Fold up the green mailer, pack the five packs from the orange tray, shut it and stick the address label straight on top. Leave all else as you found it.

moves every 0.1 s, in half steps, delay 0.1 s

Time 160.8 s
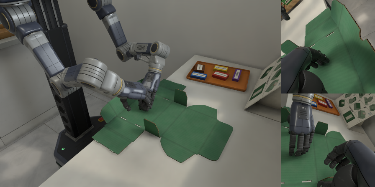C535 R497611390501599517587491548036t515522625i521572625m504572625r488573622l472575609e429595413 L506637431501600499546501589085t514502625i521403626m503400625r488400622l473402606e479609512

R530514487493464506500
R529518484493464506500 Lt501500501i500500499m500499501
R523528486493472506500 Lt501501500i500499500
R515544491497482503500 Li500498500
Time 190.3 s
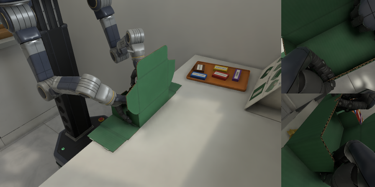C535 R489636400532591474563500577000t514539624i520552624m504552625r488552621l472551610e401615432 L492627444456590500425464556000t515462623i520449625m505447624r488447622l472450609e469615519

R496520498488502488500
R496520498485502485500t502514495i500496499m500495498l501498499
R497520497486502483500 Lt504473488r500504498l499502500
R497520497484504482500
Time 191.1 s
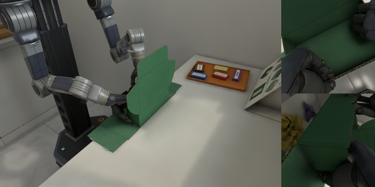C535 R489636401553572455565499576000t514538625i520551624m504552626r488552622l472551609e388618444 L492627444456590500425464556000t515462623i520449625m505447624r487447621l472450609e469615519

R497520497485504485500
R497518497
R499518497496502498500
R499518497
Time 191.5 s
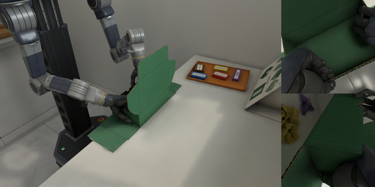C535 R489636401557565450566500575000t514538625i520551624m504552626r488552622l472551609e384618447 L492627444456590500425464556000t515462623i520449625m505447624r487447621l472450609e469615519

hold
Lt503479491i499514493m500505497r501502499l500501500
Lt501493498i500505498m500502499r500501500
Lt500501500i501499500m500499500r500499500l500499500
Lt500502500i502498500m500498500r500498500l500498500
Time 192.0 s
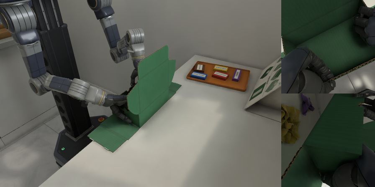C535 R489636401556566450566500575000t514538625i520551624m504552626r488552622l472551609e384618447 L492627444456590500425463555001t515463623i519449625m505447624r487446622l472450609e469615519

Lt500503500i501497500m500496500r500496500l501498499
Lt500503500i500496500m500495500r500496500l499495500
Lt500508500i500488500m500490501r500488500l499486500
Lt500506501i500485500r500491500l499488501
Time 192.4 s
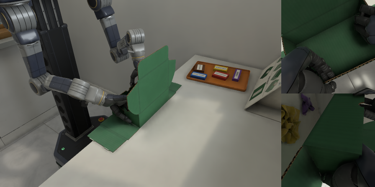C535 R489636401556565450566500575000t514538625i520551624m504552626r488552622l472551609e384618447 L492628445456590501425462555008t515467623i520445625m505442624r487442622l472446608e469615519

Li501490500r500493500l501490501
Lm499497501l501494500
hold
Li500501500
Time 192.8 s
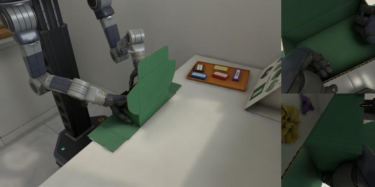C535 R489636401556565450567500575000t514538625i520551624m504552626r488552622l472551609e384618447 L492628445455590501425462555024t515472624i521433625m504434625r487433622l472433609e469615519

Ll500499500
hold
hold
L501472507492500488500t500509500i500492500m500491500r500491500l500491500
L504446515483500478500t500517500i500483500m500485500r500485500l500484500
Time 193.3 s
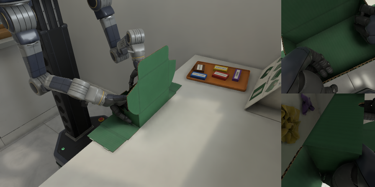C535 R489636401556566450567500575000t514538625i520551624m504552626r488552622l472551609e384618447 L493626445459591499424466556026t515474624i521433625m504432625r487432622l473430609e468615519

L504442521481500472500t500517500i500483500m500485500l501486500
L505452524482502471500m500489500r500489500
L505470528487504469500l500497500
L506486533492504468500l499498500
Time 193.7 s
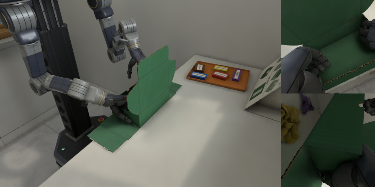C535 R489636401556565450567500575000t514538625i520551624m504552626r488552622l472551609e384618447 L495616449477596487420488559058t515490624i521416625m504417625r487417622l473416609e464616523

L506496537493502466500l499498500
L508500538493502466500
L510502539494504467500
L510504539494504467500
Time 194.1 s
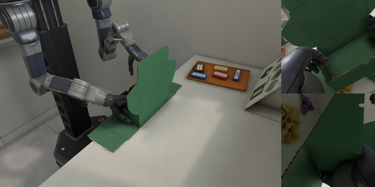C535 R489636401556565450567500575000t514538625i520551624m504552626r488552622l472551609e384618447 L498615458504598482422514561060t515491624i521416625m504416625r487415622l472413609e444618535

L515506546493500466500
L523508553492498468500
L541512563489494474500
L555516569486488481500
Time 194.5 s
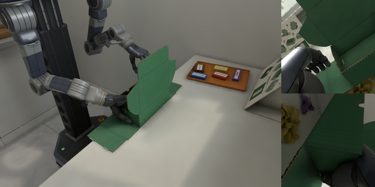C535 R489636401556565450567500575000t514538625i520551624m504552626r488552622l472551609e384618447 L504617470526593476427535559060t515491624i521416625m504416625r487415622l472413609e421611546

L566522569484484487500
L568528566485482489500
L562544554485478489500
L553562538485476489500
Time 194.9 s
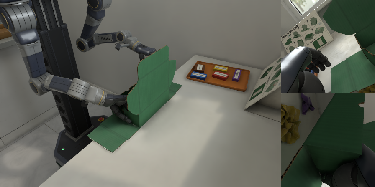C535 R489636401556565449567500575000t514538625i520551624m504552626r488552622l472551609e384618447 L519623484538587469424548544060t515491624i521416625m504416625r487415622l472413609e413607547

L536582518489484489500
L520588504495492491500
L507558499
hold
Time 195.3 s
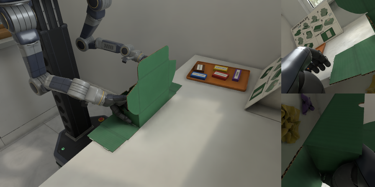C535 R489636401556565449567500575000t514538625i520551624m504552626r488552622l472551609e384618447 L524638486545584468424554535060t515491624i521416625m504416625r487415622l472413609e413606548

hold
hold
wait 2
L500500496
hold
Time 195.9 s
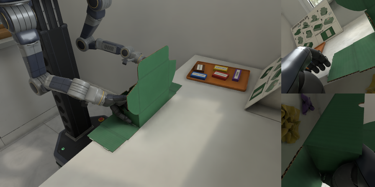C535 R489636401556565449567500575000t514538625i520551624m504552626r488552622l472551609e384618447 L524639486545584468424554535060t515491624i521416625m504416625r487415622l472413609e414607548

hold
hold
L516502487
L534502476
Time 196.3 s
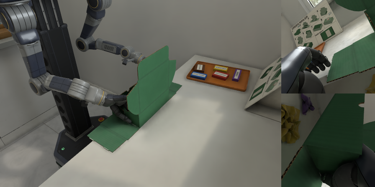C535 R489636401556565449567500575000t514538625i520551624m504552626r488552622l472551609e384618447 L526639485545583468424554535060t515491624i521416625m504416625r487415622l472413609e415608547

L541500470497500501500
L537494474495498502500
L522476485489496506500
L510460498481494509500
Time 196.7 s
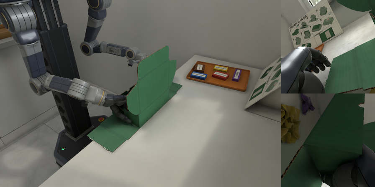C535 R489636400556565449567500574000t514538625i520551624m504552626r488552622l472551609e384618447 L533637480543583465422554531060t515491624i521416625m504416625r487415622l472413609e422612542

L502452501476494511500
L497450497474492515500
Rl500500501 L492450492471492516500
L488452488471492516500
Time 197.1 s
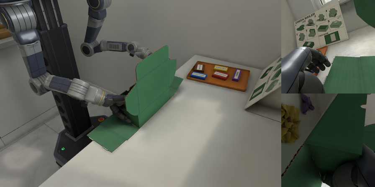C535 R489636400556565449567500574000t514538625i520551624m504551626r488552622l472550609e384618447 L532626479537579451415550517061t514491624i521416625m504416625r487415622l472413609e421612540

Rl500499500 L479454474482496512500
L472456458494498504500e493500482
L464462446503502497500e494500484
L462470440509508495500t503499500e501500494
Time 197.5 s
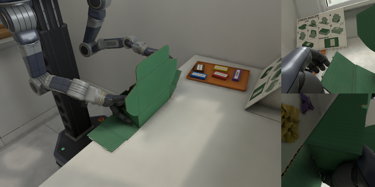C535 R489636400557565449567500574000t514538624i520551624m504551626r488551621l472550609e384618447 L526617471535577446413548512061t513491624i521415625m504416625r487415622l472413609e420612537

L465478444512516492500t504499500
L471486451513522490500
L475496457512528492500
L481498464510532491500t503500500
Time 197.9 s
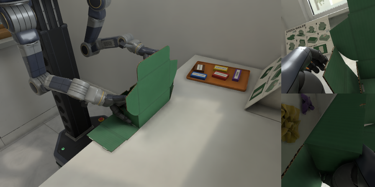C535 R489636400556565449567500574000t514538625i520551624m504551626r488552622l472550609e384618447 L519613461531580448419551530060t515490624i521415625m504416625r487415622l472413609e424613539

L483500469510532491500
L484500471510532491500
L488500477508534492500t502501500
L491502485505536493500
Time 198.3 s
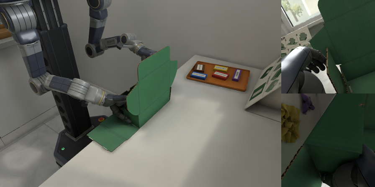C535 R489636400556565449567501574000t514538625i520551624m504551626r488552622l472550609e384618447 L516613455523582447433553552059t517490624i521415625m504416625r487415622l472413609e430615539

L495502491504536495500t500501500
L496500494504536495500t498501500
L496500494505536493500
L496500494505536493500t498500500i501501501
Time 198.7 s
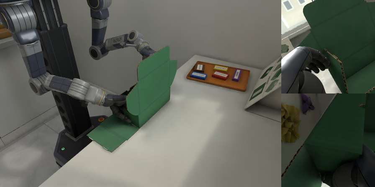C535 R489636400556565449567500574000t514538625i520551624m504551626r488552622l472550609e384618447 L515613453512583445452554570061t516491624i520415625m504416625r487415622l472413609e437617535

L494502493504536495500
L494502493504536495500i501502501
L495506491504536495500
L497508492502536494500
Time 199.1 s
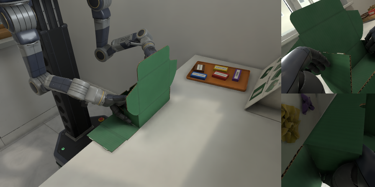C535 R489636400556565449567500574000t514538625i520551624m504551626r488552622l472550609e384618447 L513614452503584445472553580060t515491624i520416626m504416625r487415622l472413609e444618532

L497510492502538494500
L498512490502538494500i502500499
L498512490502536494500
L496510490503536493500
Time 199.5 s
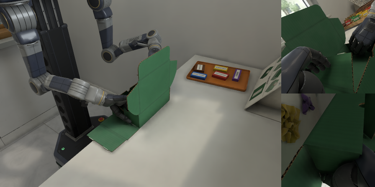C535 R489636400556565449567501574000t514538625i520551624m504551626r488552622l472551610e384618447 L513616450490584447500553585060t515491624i521416625m504416625r487415622l472413609e457617527

L496514490503536493500
L498518488502536494500
L499518491501536494500
L499516491501534494500
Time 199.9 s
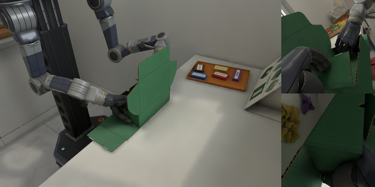C535 R489636400556565449567501574000t514538625i520551624m504551626r488552622l472551610e384618447 L512619449480586452526552582060t515491624i522416625m504416625r487415622l472413609e468615523

L498518490501534494500i500501501
L497520488501534494500i499500500
L499514493502522496500m501500500
L499504497
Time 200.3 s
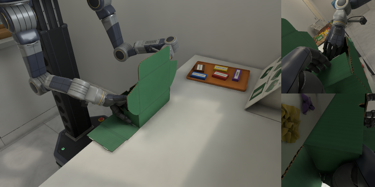C535 R489636400556565449567501574000t514538625i520551624m504551626r488552622l472551610e384618447 L511623447473586457545550573060t515491624i521416625m504415625r487415622l472413609e476612520

L498500499
hold
Lm500501500
L499504497506500496500t500495500i500506500m500505500r500505500l500506500
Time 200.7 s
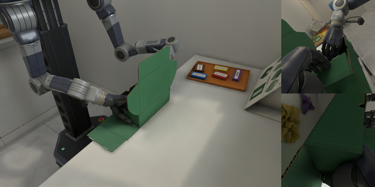C535 R489636400556565449567501574000t514538625i520551624m504551626r488552622l472551610e384618447 L511623447473587458546550574060t515491624i521416625m504415625r487415622l472413609e476612520

L502512494518504488500
L504516491525506482500t500495500r500505500l500505500
L504518491528506481500t500496500i500499500m500499500r500505500l500504500
L503516493530506480500t500496500
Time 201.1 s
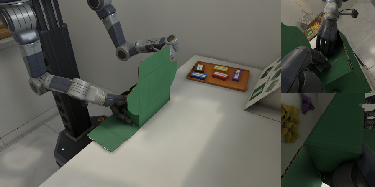C535 R489636400556565449567501574000t514538625i520551624m504551626r488552622l472551610e384618447 L512626446482595473553533578051t515485624i521421625m504418625r487421622l473420609e479611518

L501518494530506480500i500502500m500501500r500504500l500503500
L496518494528506479500t500495500i500505500m500504500r500501500
L494518493528506479500r500501500
L496514494522506483500t500495500i500505500m500503500r500501500l500502500
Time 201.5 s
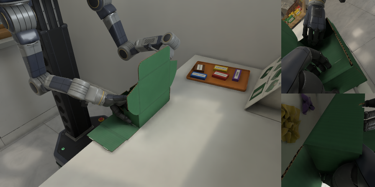C535 R489636400556565449567501574000t514538625i520551624m504551626r488552622l472551610e384618447 L513630446496600495560507580045t515481624i521422625m504420625r487423622l473423609e482608515

L497508497512504492500t500495499i500505500m500503500l500503500
L498502499503500497500t500494499m500503500l500503500
Lt500493499i500504500m500503500r500502500l500503500
Lt500492499i500505500m500503500
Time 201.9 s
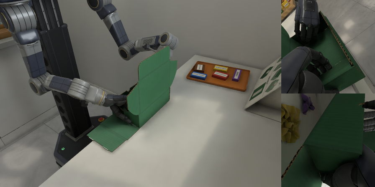C535 R489636400556565449567501574000t514538625i520551624m504551626r488552622l472551610e384618447 L513631446500600500561500579041t515480624i521425625m504423625r487424622l473426609e483608514

L501504503500502500500t501490498i500506499l500502500
L505508509500504500500t501488498i500507499m500503499r500502499l500502500
L508512512500506500500t501488498i499507499m500503499
L512512514500508500500i499508499m500504500r500502500l500502500
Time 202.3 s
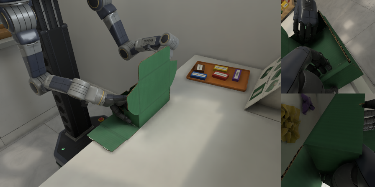C535 R489636400556565449567501574000t514538625i520551624m504551626r488552622l472551610e384618447 L514632447500600500563500578031t516473623i521428625m504426624r487427621l473428609e483608515

L511510511500506500500t500492499i499509499m500504500l500502500
Lt500493499i500511498m500504500l500503500
Lt500492498m500504499r500502500l500503500
Lt501491497i500512498m500505499r500502500l500503500
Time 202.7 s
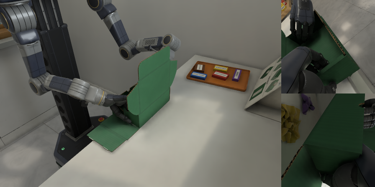C535 R489636400556565449567501574000t514538625i520551624m504551626r488552622l472551610e384618447 L515633448500600500565501576022t516467622i521430625m504430625r487428622l473432609e484608515

Lt501489497i500512498m500505499r500503499l500503500
Lt501488496i500513497m500505499
Lt501487496i500514497m500505499r500502500
Lt501486495
Lt501485495i499515496m500506498r500501500
Lt501484494i499516496r500503500
Lt501483494
Lt502482493i500517495m500507498
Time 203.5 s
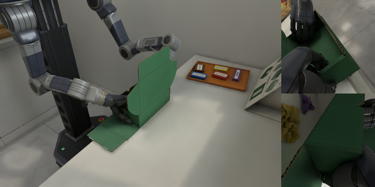C535 R489636400556565449567501574000t514538625i520551624m504551626r488552622l472551610e384618447 L515633449500600499565501576020t516466622i521431626m504431625r487432621l473434609e484608515

Lt502481492r501503499
Lt502479492i500519495m500509498r501504499l500502500
Lt502478491i499520494
Lt502477490r500503499
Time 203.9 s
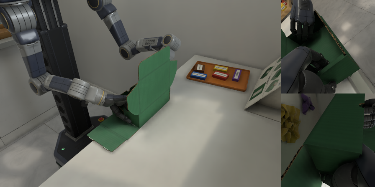C535 R489636400556565449567501574000t514538625i520551624m504551626r488552622l472551610e384618447 L515633448500600499565501576019t516465623i521431625m504431625r488433621l473435609e484608515

Lt502476489i499520494
Lt503474488i499521493m500509497l500502500
Lt503473488r500502500
hold
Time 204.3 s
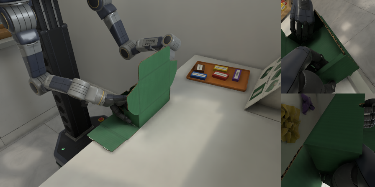C535 R489636400556565449567501574000t514538625i520551624m504551626r488552622l472551610e384618447 L515633449500600500565501576013t516463622i520436625m504435624r488435620l473437609e484608515

hold
Li500515496m501505499r500502500l500502500
Lt503478489i500515495r500502500
Li500516494m500506498r500502500l500502500
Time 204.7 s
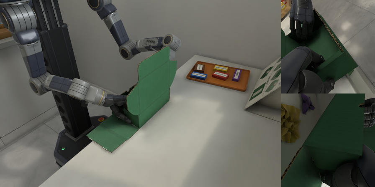C535 R489636400556565449567500574000t514538625i520551624m504551626r488552622l472550609e384618447 L516634449500600500565500576004t516459621i520440624m504440623r488437621l473438609e484608515

Lt503476489i500517494m500506498r500502500l500502500
hold
Lt503475488m500506498r500502500l500502500
hold
hold
Li498517493r500502499
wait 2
Lt502483493i500511496m500504498r500501500
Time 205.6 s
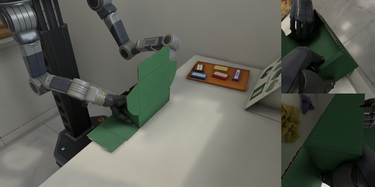C535 R489636400556565449567500574000t514538625i520551624m504551626r488552622l472550609e384618447 L515633449500600500565500576004t516459622i520441625m504440624r488441620l473441609e484608515

Lt501496499i501503500m500501500r500500501
Lt500501500i501499500m500499500r500499500l500499500
Lt500502500i500497500m500497500r500497500l500497500
Lt500503500i500496500m500496500r500496500l500495500
Lt500505500i500495500m500495500r500495500l500493500
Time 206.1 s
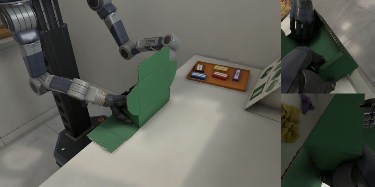C535 R489636400556565449567500574000t514538625i520551624m504551626r488552622l472550609e384618447 L515634449500600500565500576010t516463622i521438625m504438624r488438621l473439609e484608515

Lt499508501m500497501l500492500
Lt499508502r500497500
Lm500499501r500498501
hold
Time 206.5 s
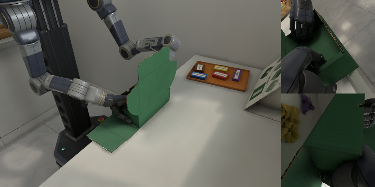C535 R489636400556565449567500574000t514538625i520551624m504551626r488552622l472550609e384618447 L515634449500600500565500576023t515472624i521434625m504434625r488434621l473431609e484608515

Lt500501500
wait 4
L499500502
hold
hold
L499474497
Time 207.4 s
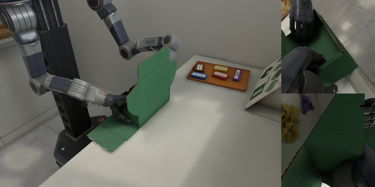C535 R489636400556565449567500574000t514538625i520551624m504551626r488552622l472550609e384618447 L515634449500600500565500576023t515472624i521434625m504434625r488433622l473431609e484608516

L499450497
L499442497
L501446498
L506454502502498496500
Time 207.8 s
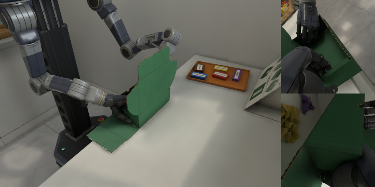C535 R489636400556565449567500574000t514538625i520551624m504551626r488552622l472550609e384618447 L515624449500600500565500576023t515472624i521434625m504434625r488433622l473431609e487605513

L511464509501496492500
L515480511502494490500
L514492508501494492500
L508500506500496496500
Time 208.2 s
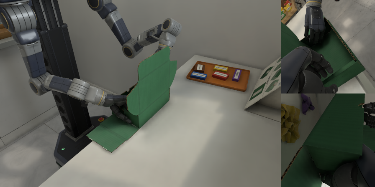C535 R489636400556565449567500574000t514538625i520551624m504551626r488552622l472550609e384618447 L518617450506600501562496578023t515472624i521434625m504434625r488433622l473431609e489604513

L502500501501498498500
L498500499
L498500499
L498502499
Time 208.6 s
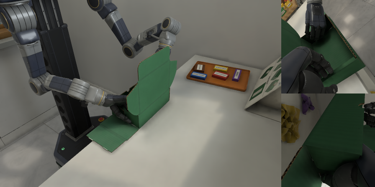C535 R489636400556565449567500574000t514538625i520551624m504551626r488552622l472550609e384618447 L519617451507600501561495579023t515472624i521434625m504434625r488433622l473431609e489604514

L498510499
L498518499
L500520500
L502524501
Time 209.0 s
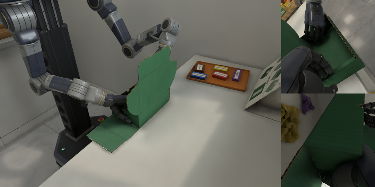C535 R489636400556565449567500574000t514538625i520551624m504551626r488552622l472550610e384618447 L519618451507600500561495579023t515472624i521435625m504434625r488433622l473431609e488605514

L502528501i500497501
L503532503
Li500496502
L505530504i500495503m501498501
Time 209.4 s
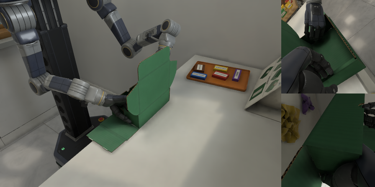C535 R489636400556565449567500574000t514538624i520551624m504551626r488552622l472551610e384618447 L518619450507600499561497579021t515472624i521437623m504435624r488433622l473431609e488605514

Li500494503m501497501
Li500493503
Lt500505500i500487503m500493500r500495500l500495500
L504520506t500514500i500476502m500487500r500489500l500487500
